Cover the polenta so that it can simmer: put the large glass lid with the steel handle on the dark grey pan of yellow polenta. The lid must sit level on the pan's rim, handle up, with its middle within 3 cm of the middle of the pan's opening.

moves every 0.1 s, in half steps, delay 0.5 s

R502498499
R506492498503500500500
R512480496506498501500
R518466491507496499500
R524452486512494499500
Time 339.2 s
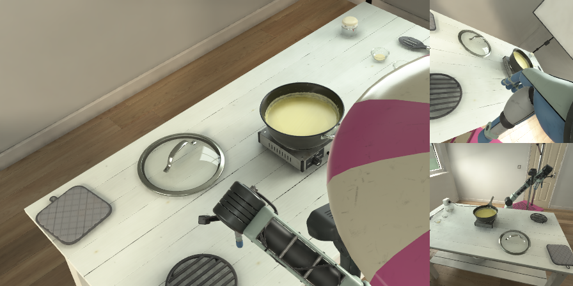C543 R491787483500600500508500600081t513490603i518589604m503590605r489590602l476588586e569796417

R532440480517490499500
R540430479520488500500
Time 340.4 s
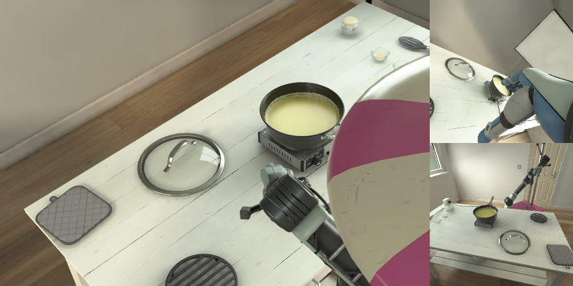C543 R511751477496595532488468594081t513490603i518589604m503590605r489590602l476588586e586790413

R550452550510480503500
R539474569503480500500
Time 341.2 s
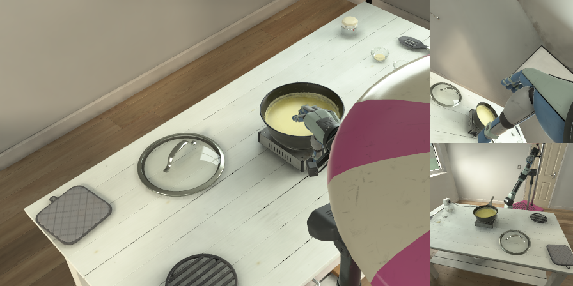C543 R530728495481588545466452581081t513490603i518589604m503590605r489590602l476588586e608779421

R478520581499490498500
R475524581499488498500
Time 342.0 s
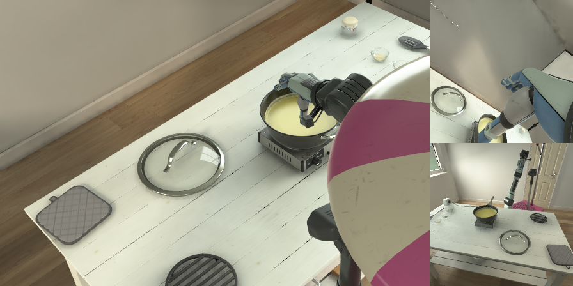C543 R522737533476590537451456575081t513490603i518589604m503590605r489590602l476588586e613769444

R454538564497488500500t500507502
R452542566499490498500t500502501m500498500r500498500
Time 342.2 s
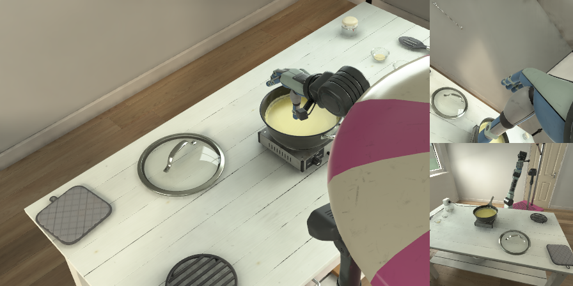C543 R518741541474590534447457573081t513490603i518589604m503590605r489590602l476588586e613767452

R450544562499490498500t500497499i500501500m500499500r500498500l500499501
R449546558499490498500t500497499i500501500r500499500l500501500
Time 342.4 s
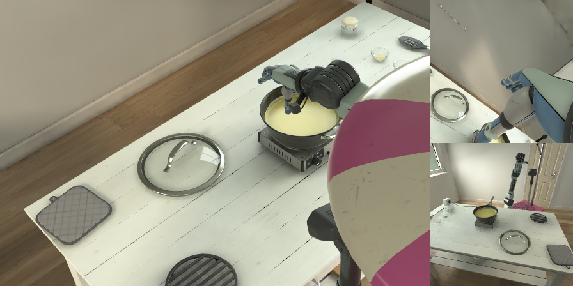C543 R513745550474591533443458570081t513491604i518588605m503589605r489589602l476588586e613766460

R451548554498490497500t500501500i500498500m500499500r500498500l500498501
R452550553498492497500t500509502i500494501m500497500r500497500l500497502
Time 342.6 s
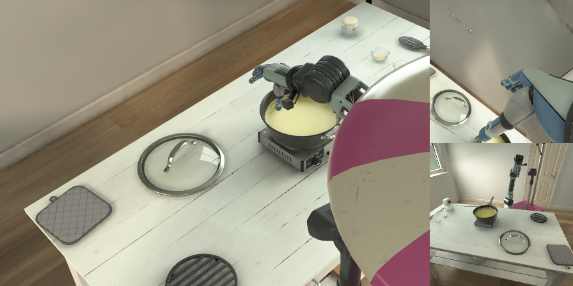C543 R508749557472591530439459568077t513497605i518585605m503587605r489589602l476587586e613765471

R452552553497492500500t500500501i500499500m500499500r500497500
R451554551497494500500t500512502i500495501m500495500
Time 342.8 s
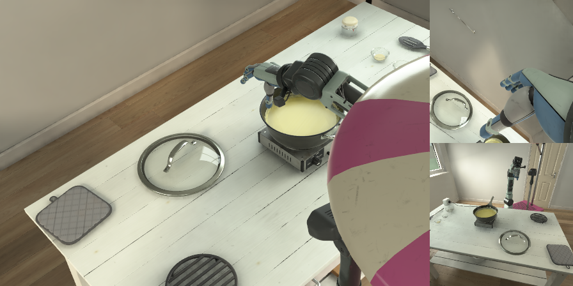C543 R502756566472592528436460566079t513494605i518586605m503586605r490587602l476586587e614765483

R464542536499496498500t500497499i500502500m500499500
R486518514t500506500i500496500m500497500
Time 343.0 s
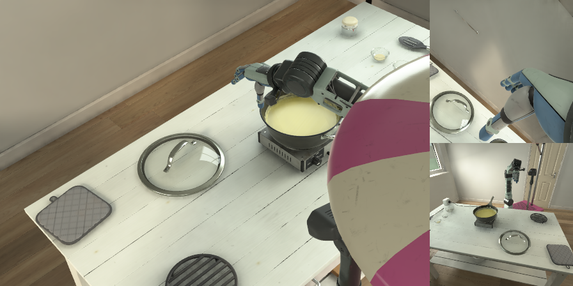C543 R497760570472592527433462564079t513494604i518585606m503586605r490587602l476586587e614766495

Rt500493499i500503499m500501500
R502496496500500500500t500503500i500498500m500498500
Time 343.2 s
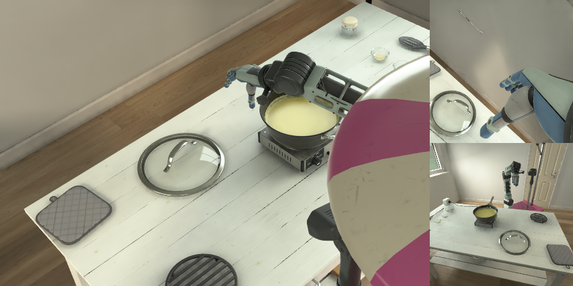C543 R492766577472593525431463562071t513499606i518582606m503584605r490584602l476584588e612768505

Rt500494498i500503499m500501500
R500498497t500496499
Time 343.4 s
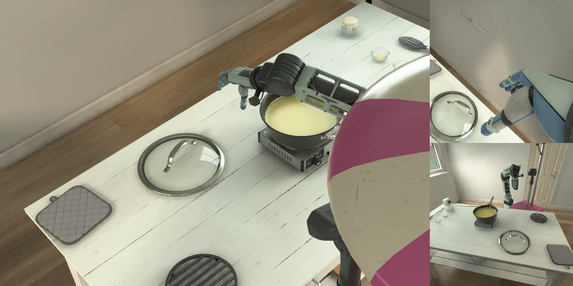C543 R487772582473593524430464562068t513501606i518582606m503582605r490584602l476583589e609770511

hold
hold
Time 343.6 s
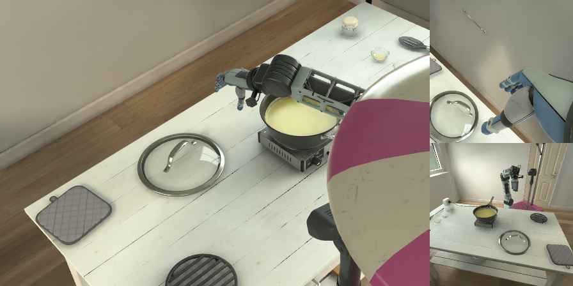C543 R487772582472593524430464561067t513502606i518580606m503582605r490584602l476583589e609770512

R501496494
hold
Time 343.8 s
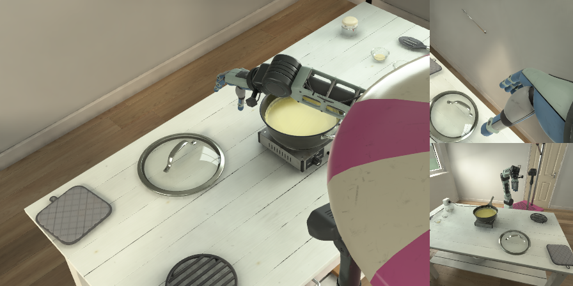C543 R487772582473593524430464562070t513499605i518581606m503582605r490584602l476583589e609770512

R502496496
hold
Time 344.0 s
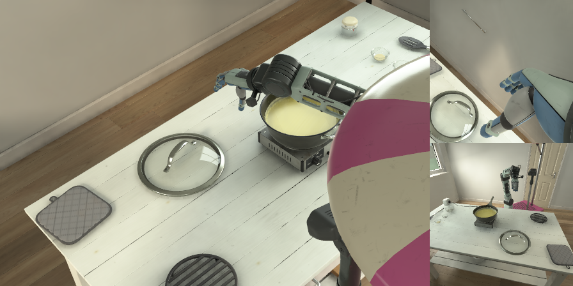C543 R487772581473593524430464562074t512496605i518583605m503583605r490584602l476583589e609770512

hold
R480524520499498498500i500499500r500499500
R459550542498494497500t500506501i500496501m500498500r500497500l500499501
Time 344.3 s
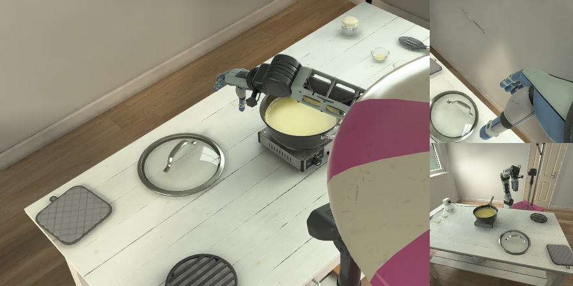C543 R487771581473593524430464562075t512496605i518583605m503583605r490584602l476583589e609770512

R450562547498494497500t500502500i500498500
R450562540498494497500t500507501i500496501m500497500r500497500l500498501
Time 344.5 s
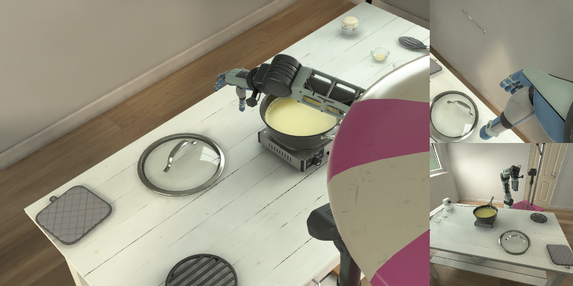C543 R488771581473593524430464562075t512496605i518583605m503583605r490584602l476583589e609770511

R453562537498496497500t500499499i500499499
R454564539498496497500t500506500i500497500m500498500r500498500l500498501
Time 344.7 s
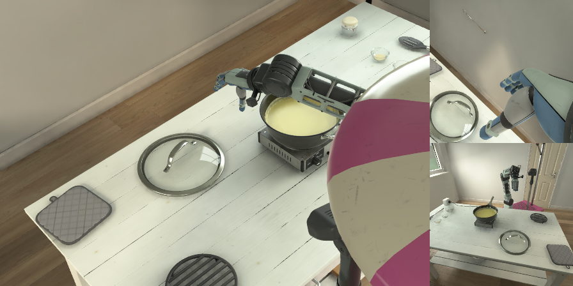C543 R486773583473593523429464561075t512496605i518582605m503583605r490583602l476583589e608771514

R456564537498494497500t501518500i500491500m500494500
R456566537498496497500t500499500i500499500m500499500r500498500
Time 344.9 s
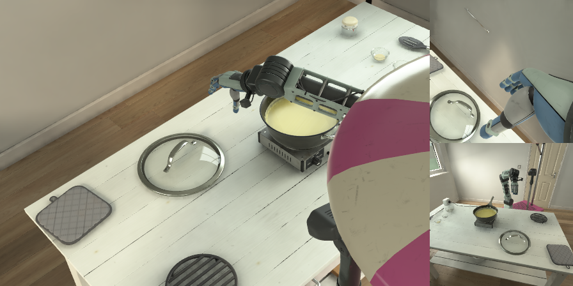C543 R481780589474594521427466560069t513499605i518580606m503581605r490581602l476582589e604775521

R456564535498496497500t500503500i500497500m500497500
R456568535498496497500t499492499i500503500m500501500r500498500l500499500e460544547
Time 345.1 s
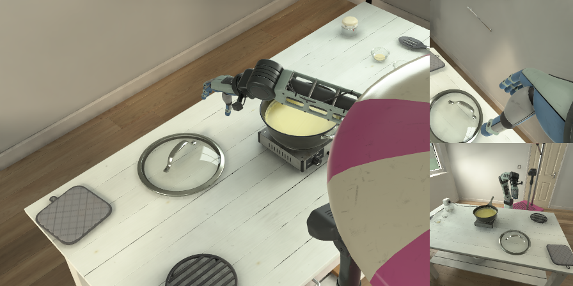C543 R474789594475595519426468559066t513501605i518578606m503580605r490580602l476581590e599778527

R456570535498496497500t500496499m500499500e459546545
R458568533499498496500e455548540
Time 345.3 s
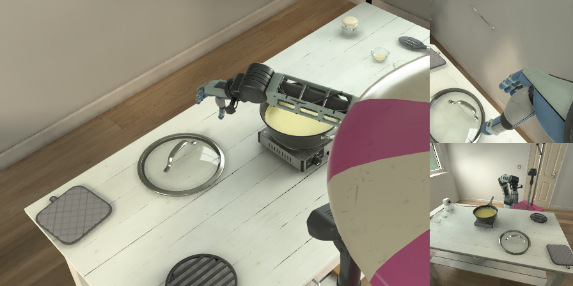C543 R470795597476595518424470558058t513507606i518575606m503578605r490579602l476580590e595782533

R459568535499498496500l501499501e453550537
R462568535498498497500l501498501
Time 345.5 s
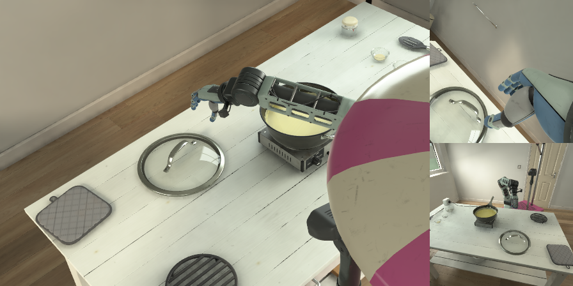C543 R465803601477596517423471557057t513506606i518574606m503577605r490578602l476579590e590786537

R465562533498498497500l501499501
R468552528498498497500l500501500
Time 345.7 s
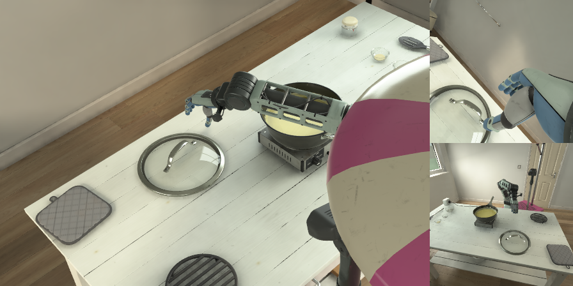C543 R460811606478596515422473556059t512504605i518575606m503576605r490577602l476578590e586792542

R476542521
R480536516499500498500
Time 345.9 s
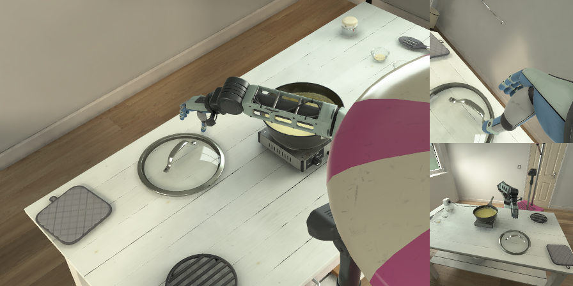C543 R456819610479597514421475556061t513503605i518576606m503576605r490577602l476578590e581797547

R486524511
R489516506499500498500
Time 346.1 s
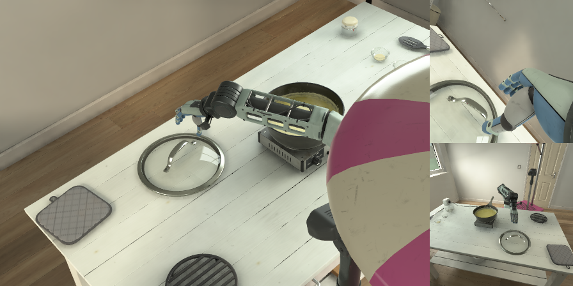C543 R451826614481597513420477555061t513503605i518576606m503576605r490577602l477577591e576803550

R496506501
hold
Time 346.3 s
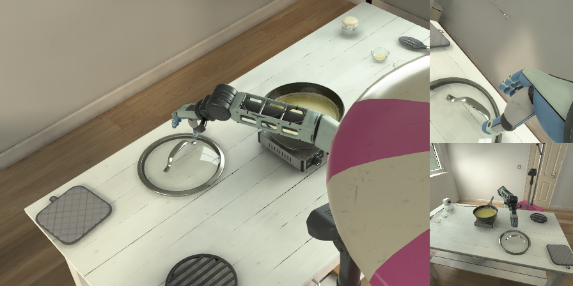C543 R449832616482598512420478555061t513503605i518576606m503576605r490577602l477578591e572807552

R502496499
hold
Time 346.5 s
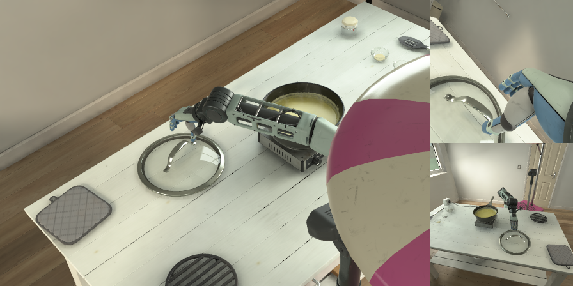C543 R447835618482598512419479555061t513503605i518576606m503576605r490577602l477578591e569810553

Ri500502500r500499500l500499500
R499504498t500505500i500499500m500498500
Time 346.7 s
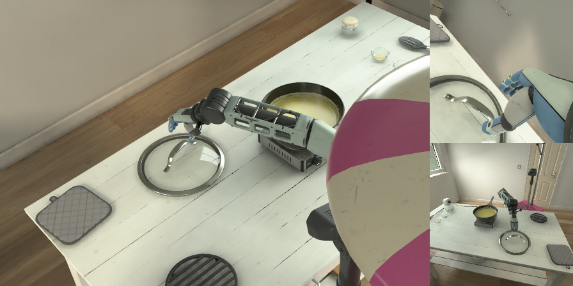C543 R446836619483598511419480555061t513503605i518576606m503576605r490577602l477578591e568811553

R497512500t500502500r500498500l500498501
R494524502t500506500m500498500
R491534505t501515499i500493500m500495500r500497500l500497501
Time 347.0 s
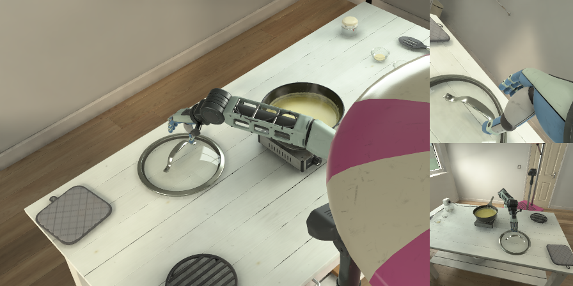C543 R446836619483598511419479555061t513503605i518576606m503576605r490577602l477578591e568811553

R488540504t500501500i500497500m500498500
R490540503t500504500i500498500m500497500r500497500l500497500
R491538502t499494500i500500499m500499500l500499500
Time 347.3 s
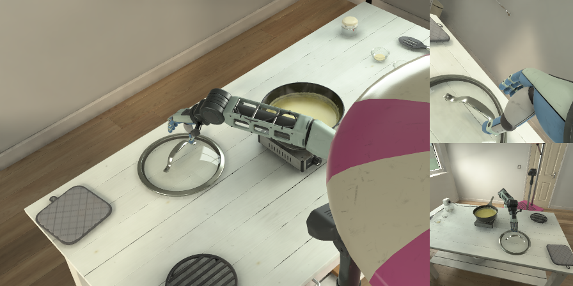C543 R445838619483598511419480555057t513505605i518575606m504575605r490576602l477577591e568812553

R491532502t500497500i500498500r500498500l500499500
R494524502i500499500m500499500
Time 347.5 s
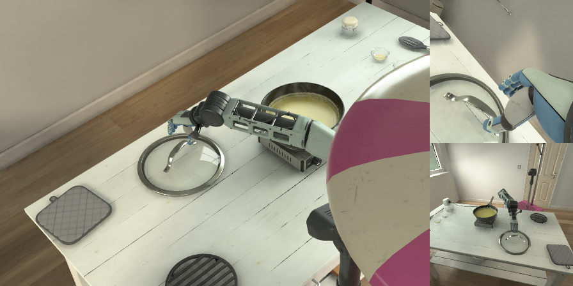C543 R445841619483598511419479555054t513507605i518575606m504574605r490575602l477576591e567813554

R498518501t500499500l500499500
R500508500
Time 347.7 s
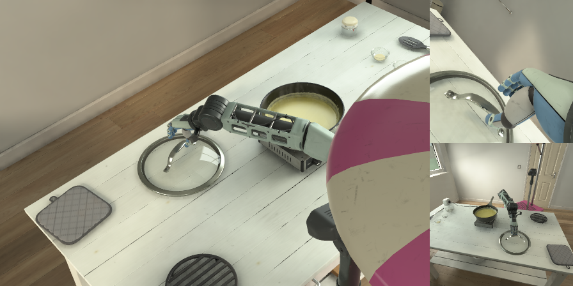C543 R443845620483598511419479555047t513512605i518571606m504571605r490573602l477574592e566815555

hold
hold
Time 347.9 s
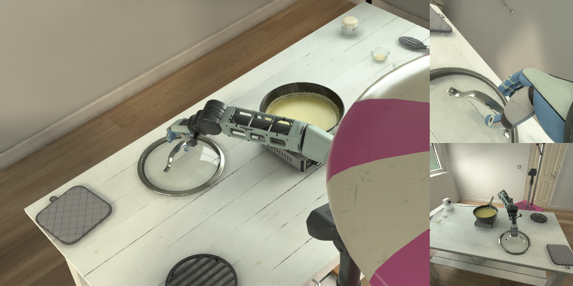C543 R442850621483598511419479555048t513510605i518571605m504571605r490572602l477573592e565816555

Rt500504500i500496500m500496500r500496500l500496500
Rm500495500r500495500l500495500
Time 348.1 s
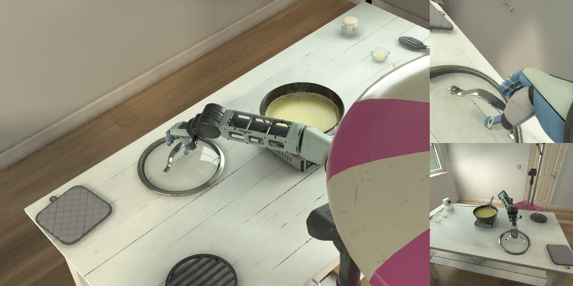C543 R441853621483598511419479555049t513509605i518570606m504570605r490571602l477572592e565817556

Rt500504500i500496500m500495500r500495500l500496500
Rt500504500i500495500m500495500r500495500l500496500
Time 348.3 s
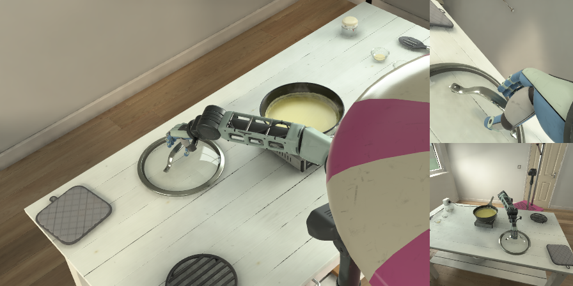C543 R441854621483598511419479555049t513509605i518570606m504570605r490571602l477572592e565817556

Rt500504500i500495500m500495500r500495500l500496500
Rt500504500i500494500m500495500r500495500l500496500
Rt500504500i500494500m500495500r500495500l500496500
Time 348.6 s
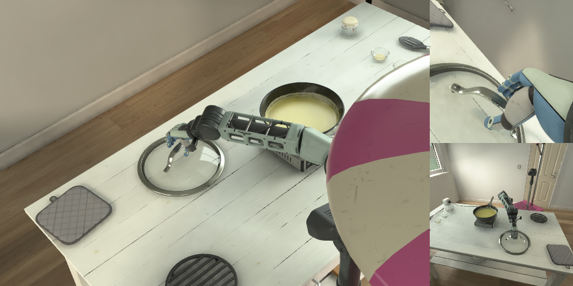C543 R441854621483598511419479555045t513510605i517568606m504568605r490569602l477569592e565817556

Rt500505500i500494500m500495500r500495500l500496500
Rt500505500i500494500m500495500r500495500l500495500
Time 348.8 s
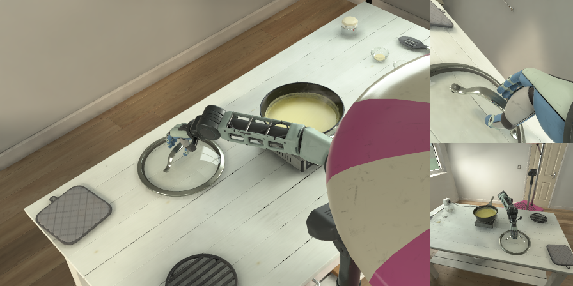C543 R441854621483598511419479555040t513513605i517566606m504565605r490566602l477567592e565817556

Rt500505500i500494500m500495500r500495500l500495500
Rt500505500i500494500m500495500r500495500l500495500
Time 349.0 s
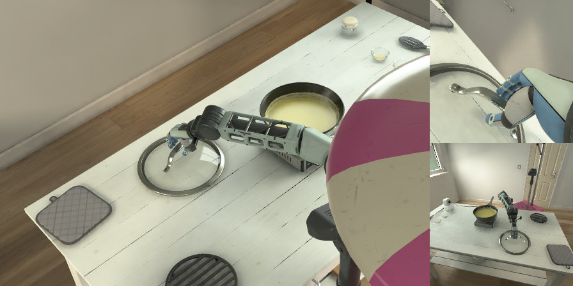C543 R441854621483598511419479555034t513515605i517562606m504561605r490562602l477564592e565817556

Rt500505500i500493500m500495500r500495500l500495500
Rt500506500i500498500m500494500r499500500l500494500
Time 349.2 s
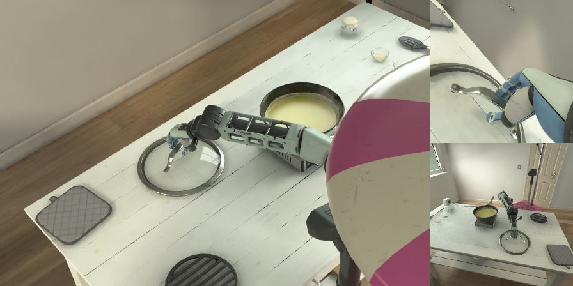C543 R441854621483598511419479555028t513517605i517558606m504558605r490559602l477562592e565817556

Rt499506500i500499499m500494500l500495500
Rt500502499i500496498m500499499r500499499l500493500
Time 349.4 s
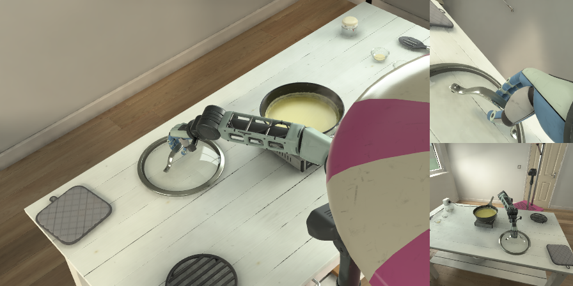C543 R441854621483598511419479555022t513521605i517555606m504555605r490556602l477558592e565817556

Rt501515494i499487496m500497497r500497499l500493500
Rt503528487i499480493m500493496r501496499
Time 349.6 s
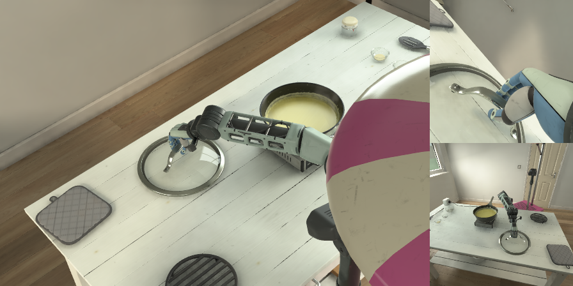C543 R441854621483598511419479555016t513523605i518552606m504552606r490554603l477555592e565817556

Rt505536480i499476489m500490495r501495498
Rt505534481r501495498l501497499
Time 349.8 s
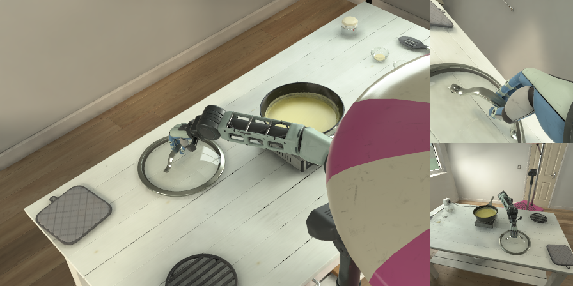C543 R441854621483598511419479555011t513526605i518551606m504549606r489554602l477551592e565817556

hold
Rm501494497l502496499
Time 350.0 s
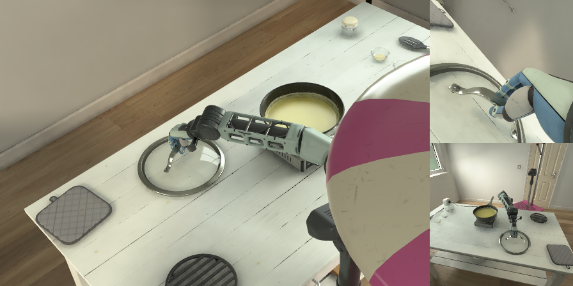C543 R441854621483598511419479555011t513527605i518550606m504549606r489553602l476548592e565817556

Rt504531482
hold
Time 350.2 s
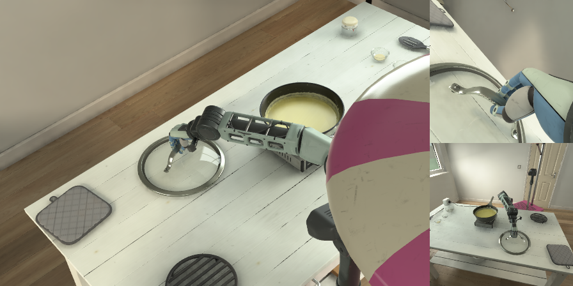C543 R441854621483598511419479555006t513529604i518548606m503547604r490552602l476545592e565817556

hold
hold
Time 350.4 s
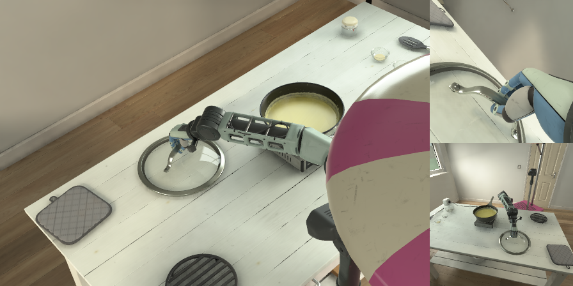C543 R441854621483598512419479555003t513531603i517547605m503545604r490551601l476545592e565817556

hold
R503492498t503531482r500497499l503497499
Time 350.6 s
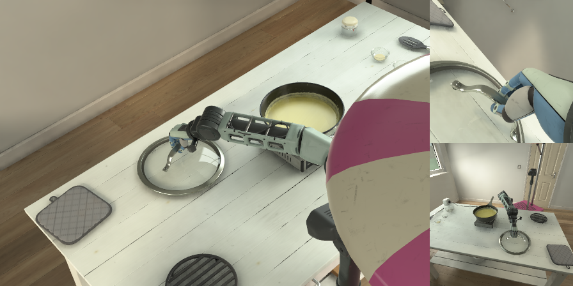C543 R441854621483598512419479555002t514531603i517547605m504545604r490551601l476544592e565817556

R503490498
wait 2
Rt502530483m500496498l504496498
hold
R502488496
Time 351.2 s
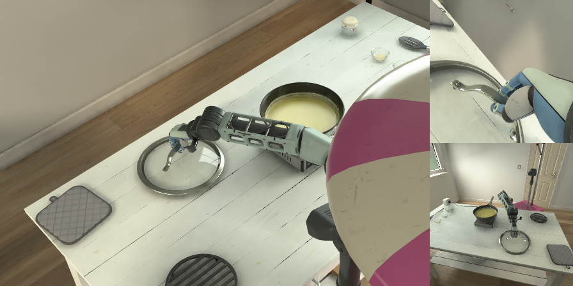C543 R441854621483598512419479555002t514532603i517547605m504545604r490551601l476545592e565817556

R502482496
R502472496
